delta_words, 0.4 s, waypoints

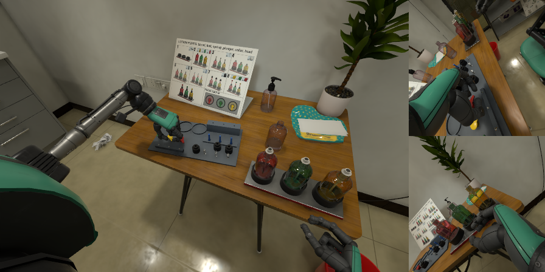R 236 485 158, -51 14 85, 86 0 51, 15, tips 15 32 124, 23 61 125, 6 62 125, -10 40 66, -22 39 60. L -152 486 467, 2 100 -1, -96 2 26, 7, tips 17 -31 106, 18 -63 108, 6 -43 74, -10 -40 66, -22 -39 60. Base. Head 27 39. Camera 1303, -4 71 71, 100 5 0

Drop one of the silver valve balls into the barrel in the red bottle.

R right 0 open 1t500500500i500500500m500500499r500501500l500500500 L left 55 down 26 away 24 tipleft 1 open 1t501500500i500500500m500500501r500500500l500500500 B500500500
